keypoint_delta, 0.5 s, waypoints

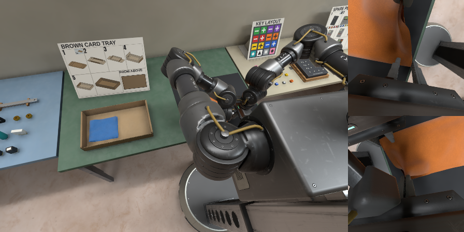R 355 762 424, -7 100 2, -24 -4 97, 2. L 259 809 366, 11 99 5, 29 1 -96, 30. Base. Camera 1606, 4 88 48, 100 -4 0

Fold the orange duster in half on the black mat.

R500500501501501495499500503 L498502508495500513502500490 B500500500
